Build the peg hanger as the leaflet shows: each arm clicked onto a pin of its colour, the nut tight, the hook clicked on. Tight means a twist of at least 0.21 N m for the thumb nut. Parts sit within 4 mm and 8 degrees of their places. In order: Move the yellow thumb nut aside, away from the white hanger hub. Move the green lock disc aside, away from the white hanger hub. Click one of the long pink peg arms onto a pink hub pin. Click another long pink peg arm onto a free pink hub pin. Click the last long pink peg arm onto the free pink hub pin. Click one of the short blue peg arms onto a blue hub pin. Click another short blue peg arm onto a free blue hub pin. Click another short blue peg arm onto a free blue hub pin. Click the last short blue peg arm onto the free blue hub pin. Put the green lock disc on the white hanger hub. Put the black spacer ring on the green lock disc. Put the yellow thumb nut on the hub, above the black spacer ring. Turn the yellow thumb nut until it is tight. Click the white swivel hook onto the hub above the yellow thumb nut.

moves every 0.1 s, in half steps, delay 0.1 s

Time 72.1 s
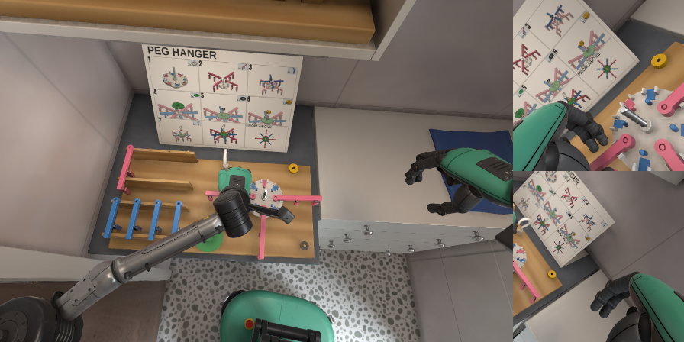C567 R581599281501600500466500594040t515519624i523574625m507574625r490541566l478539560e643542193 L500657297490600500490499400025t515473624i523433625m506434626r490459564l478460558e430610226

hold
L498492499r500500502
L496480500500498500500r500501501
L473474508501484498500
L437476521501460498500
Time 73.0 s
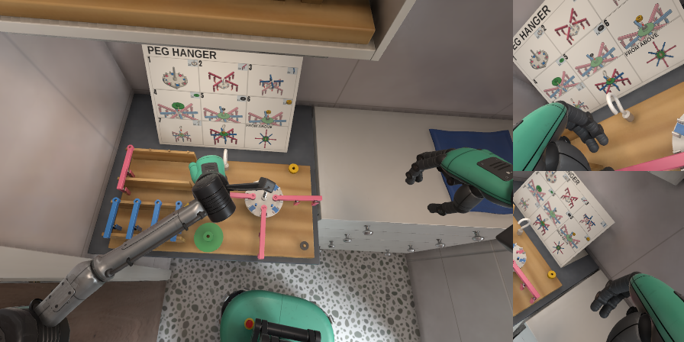C567 R581599281501600500466500594040t515519624i523574625m507574625r490541566l478539560e643542193 L479650303494600497533499406025t515473624i523433625m506434626r490460566l479461559e427605223

L391490536503436499500
L389494535503436499500
L389500535503434499500
L387504535504434500500
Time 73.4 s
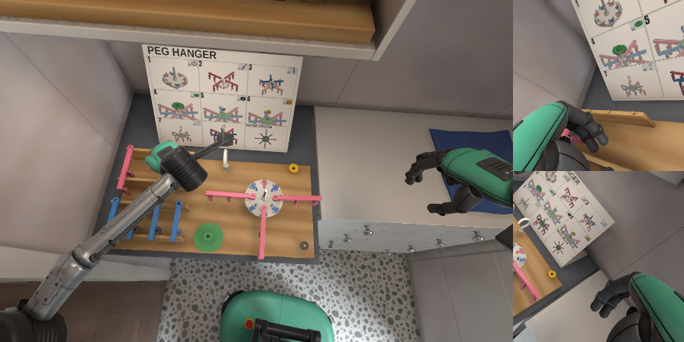C567 R581599281501600500466500594040t515519624i523574625m507574625r490541566l478539560e643542193 L455648311498600497573499432025t515473624i523433625m506434626r490460566l479461559e428605224

L387508535504436502500
L387510535504436502500
L400510531504440502500e529510539
L417514526504450502500e529504539
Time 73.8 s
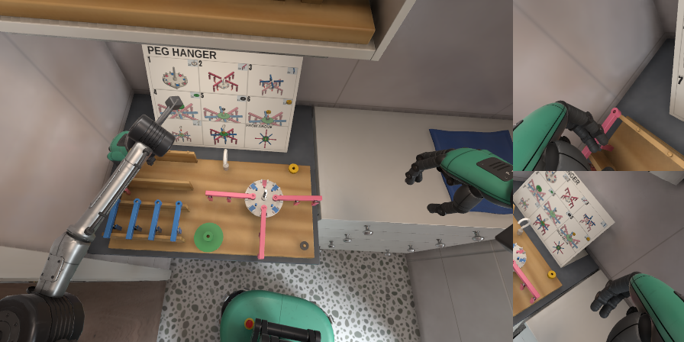C567 R581599281501600500466500594040t515519624i523574625m507574625r490541566l478539560e643542193 L431650318501600498597499474025t515473624i523433625m506434626r490460566l479461559e433608231

L445518518503464503500
L475520509503482503500
L495516502501494503500
hold
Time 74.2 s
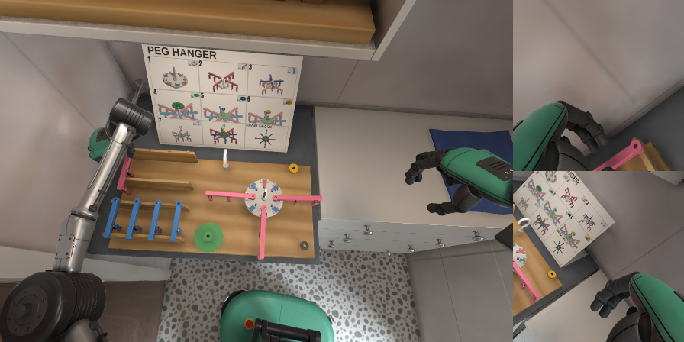C567 R581599281501600500466500594040t515519624i523574625m507574625r490541566l478539560e643542193 L421654321501600499600499496025t515473624i523433625m506434626r490460566l479461559e436609235

L502502501
L502500501502500501500
hold
hold
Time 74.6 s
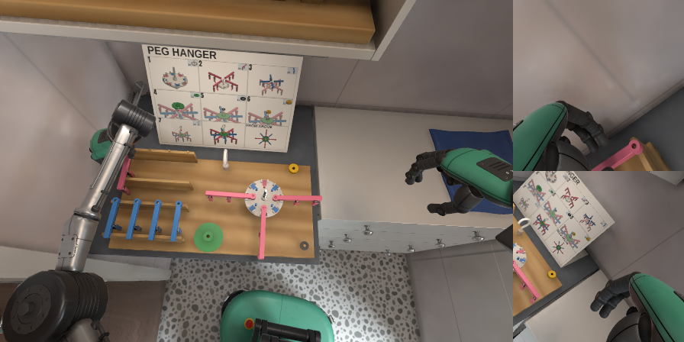C567 R581599281501600500466500594040t515519624i523574625m507574625r490541566l478539560e643542193 L421655321500600500600500497025t515473624i523433625m506434626r490460566l479461559e436609235

L502514501
L504528502500498500500
L504532500
L503526499
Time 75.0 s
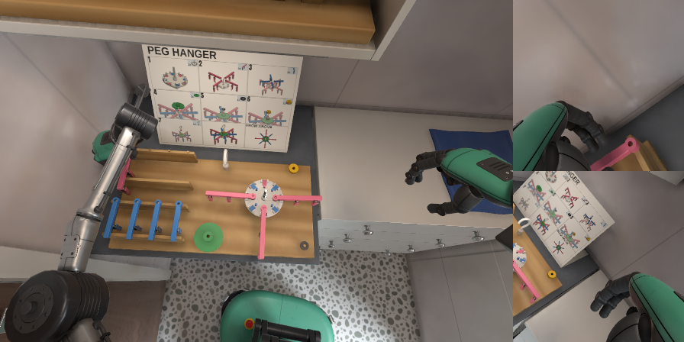C567 R581599281501600500466500594040t515519624i523574625m507574625r490541566l478539560e643542193 L422659322500600500600500497025t515473624i523433625m506434626r490460566l479461559e437611236

L500514500
hold
hold
L501500498
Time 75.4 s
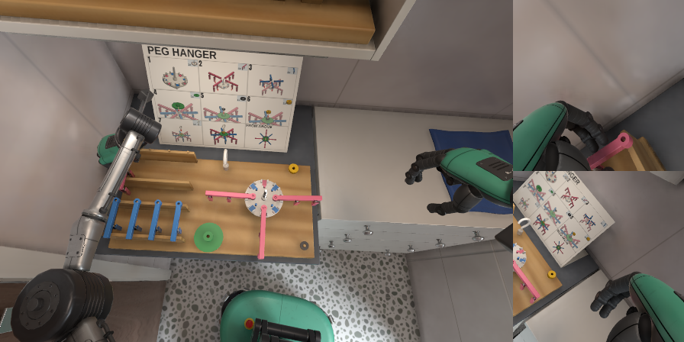C567 R581599281501600500466500594040t515519624i523574625m507574625r490541566l478539560e643542193 L422662322500600500600500498025t515473624i523433625m506434626r490460566l479461559e437612236

Lt500498500i500502500m501503499
Lt500496500i500504500m501506499
L500498500i500504500m500505500
Lt500496500i500505500m500504500
L500498500t500497500i500505500m500505500
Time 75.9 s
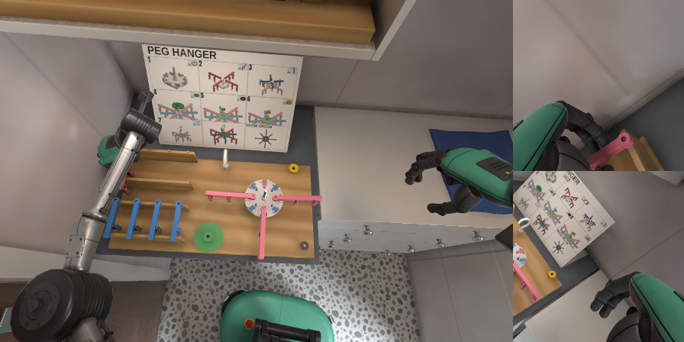C567 R581599281501600500466500594040t515519624i523574625m507574625r490541566l478539560e643542193 L422662322500600500600500498017t515470624i523437625m506438625r490460566l479461559e437612236

Lt500497500i500505500m500505500
Lt500497500i500505500m500504500
Lt500496500
Lt500496499i500502499m500502499
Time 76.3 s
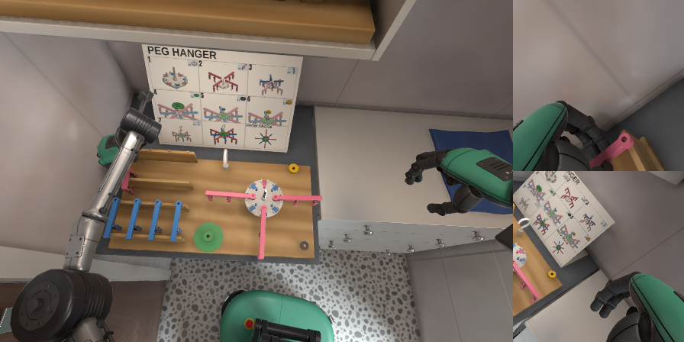C567 R581599281501600500466500594040t515519624i523574625m507574625r490541566l478539560e643542193 L422662322500600500600500498010t515467624i524442626m506443626r490460566l479461559e437611236

Lt501488496i499505497m499505497r500499498l500500498
Lt502481493i498509496m499509495r500500497
Lt502480492i498510496m499509495l501500497
Lt502481493m500510496r500500497
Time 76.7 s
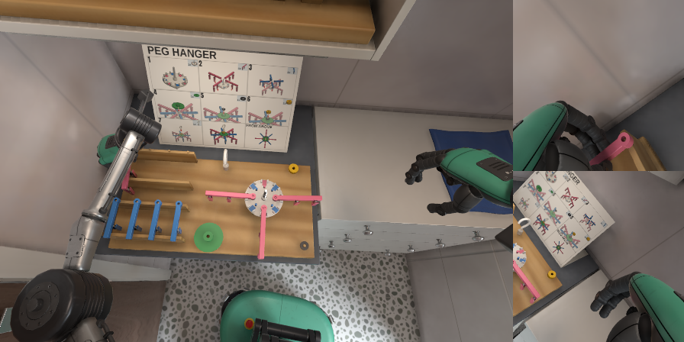C567 R581599281501600500466501594040t515519624i523574625m507574625r490541566l478539560e643542193 L422662322500600500600500498007t515465624i523442625m506444625r490460563l479461557e437612236

Li498510497r500500497l501499498
L500500500r500500497l500499498
Lr500500497l500500498
Ll500500498
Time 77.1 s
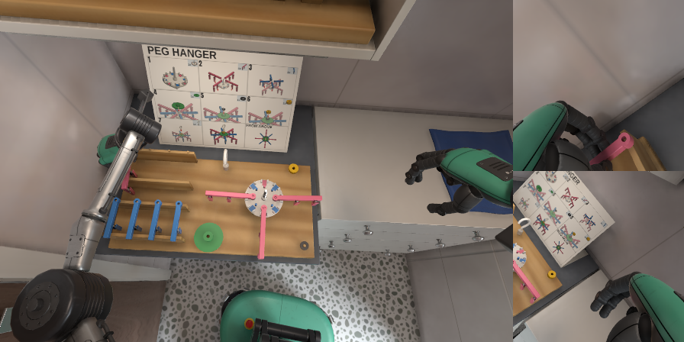C567 R581599281501600500466500594040t515519624i523574625m507574625r490541566l478539560e643542193 L422662322500600500600500498007t515465624i523443625m507444625r490460560l479460554e437612236

Lr500499497l500499498
hold
L500498500
L500494500r499499499l500499498
L503482499
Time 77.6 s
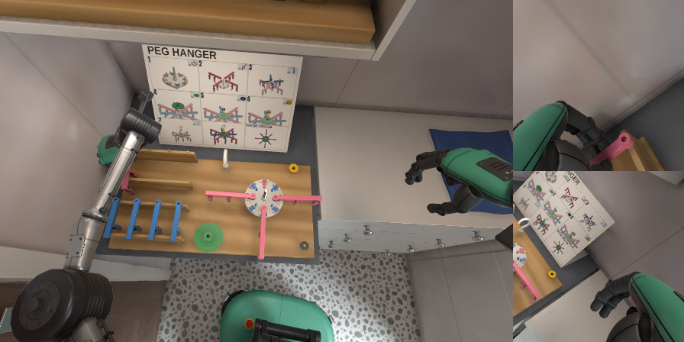C567 R581599281501600500466500594040t515519624i523574625m507574625r490541566l478539560e643542193 L422661322500600500600500498007t515465624i523443625m507444625r490459557l479459552e437611236

L512470498
L542462498500502500500t501481493r500499499
L572460498
L586460498500504500500
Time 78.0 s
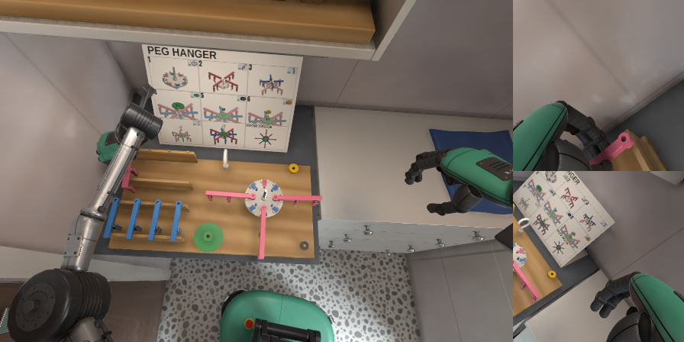C567 R581599281501600500466501594040t515519624i523574625m507574625r490541566l478539560e643542193 L428655321500600500600500497007t515465624i523443625m507444625r490458556l478458551e438610237

L584462497500510500500
L567470496498528499500e493488495
L548478494499546497500
L539482495499556497500
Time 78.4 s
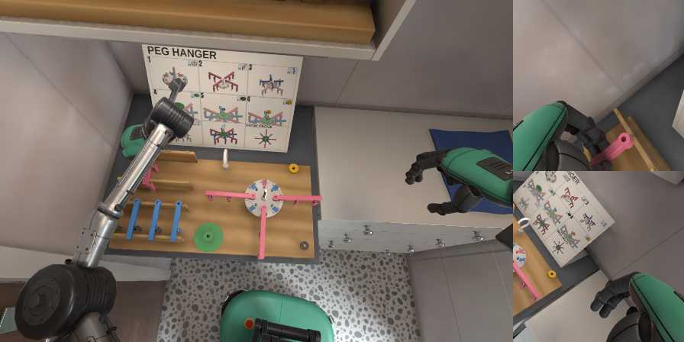C567 R581599281501600500466501594040t515519624i523574625m507574625r490541566l478539560e643542193 L444648321500600500598500482007t515465624i523443625m507444625r490458556l478458551e437608236

L539482495498558499500
L544480495498556499500
L547480496499556497500
L547478496499556497500
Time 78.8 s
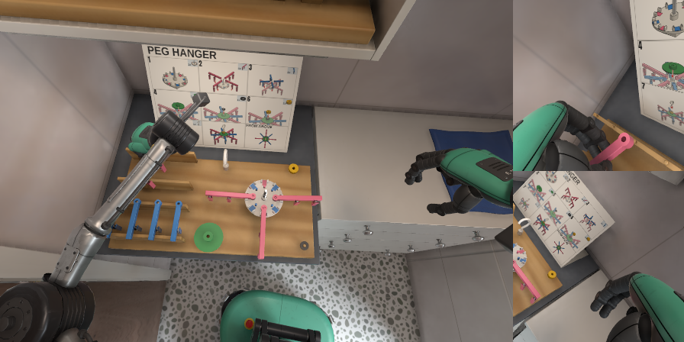C567 R581599281501600500466501594040t515519624i523574625m507574625r490541566l478539560e643542193 L453644320500600500582500443007t515465624i523443625m507444625r490458556l478458551e432606230

L542480494498552499500
L526486496500532500500
L510496498501512498500
hold
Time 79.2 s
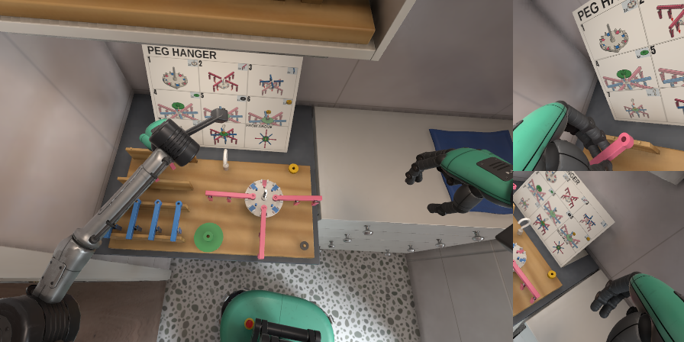C567 R581599281501600500466500594040t515519624i523574625m507574625r490541566l478539560e643542193 L460640319500600500561500421007t515465624i523443625m507444625r490458556l478458551e430605228

hold
hold
hold
L519490497500522500500
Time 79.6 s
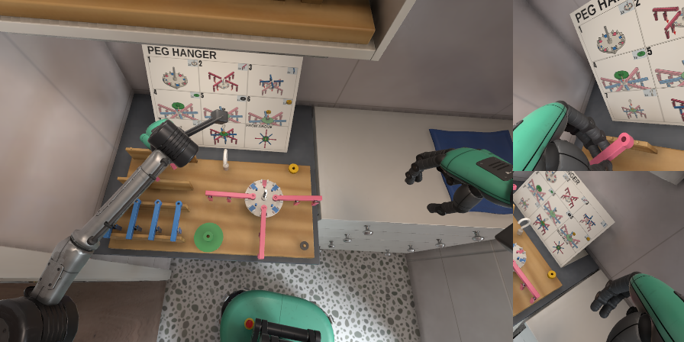C567 R581599281501600500466500594040t515519624i523574625m507574625r490541566l478539560e643542193 L460640319500600500561500421007t515465624i523443625m507444625r490458556l478458551e430605227

L538484497498546499500
L546482494498556499500
L546484494501556498500
L546486494501556498500
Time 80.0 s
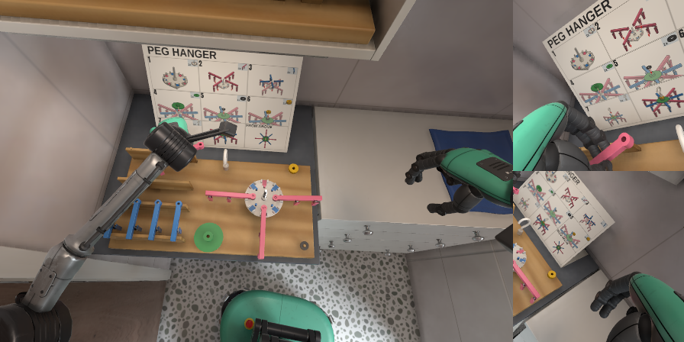C567 R581599281501600500466500594040t515519624i523574625m507574625r490541566l478539560e643542193 L469637318500600500528500404007t515465624i523443625m507444625r490458556l478458551e428604225

L545488495498556499500
L547490496498556499500
L550490495501556498500
L551494493501556498500e501496503
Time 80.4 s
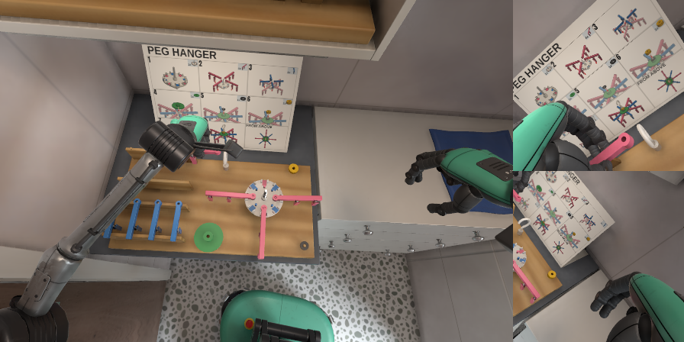C567 R581599281501600500466501594040t515519624i523574625m507574625r490541566l478539560e643542193 L480635317500600500486500401007t515465624i523443625m507444625r490458556l478458551e428604225

L551496493499556497500
L551498493498556499500
L553500494500558500500m498510494r500499500
L553502494501556498500
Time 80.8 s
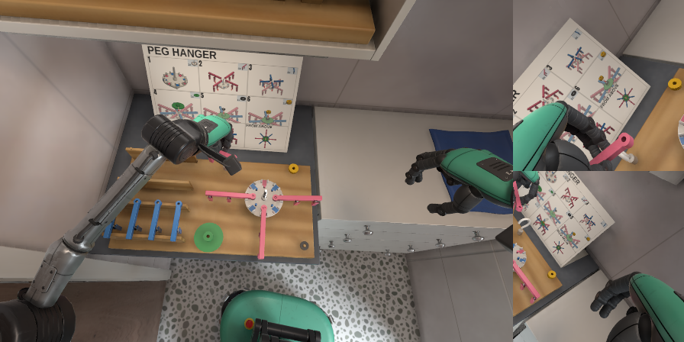C567 R581599281501600500466500594040t515519624i523574625m507574625r490541566l478539560e643542193 L491634315500600500446500416007t515465624i523443625m507444625r490458556l478458551e430605228

L552504496499556497500
L553506494498556499500
L551506493500556500500
L549508493500556500500
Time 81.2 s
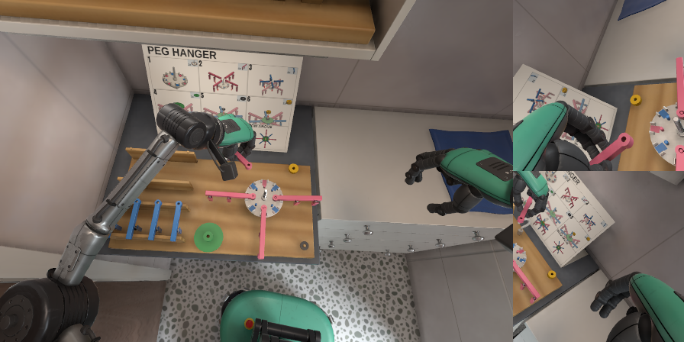C567 R581599281501600500466500594040t515519624i523574625m507574625r490541566l478539560e643541193 L502636314500600500416500445007t515465624i523443625m505444625r490457556l478458551e436608236

L548510494500556500500
L541510496500556500500m501509496
L535514495498554499500
L533524494498544499500e536506528
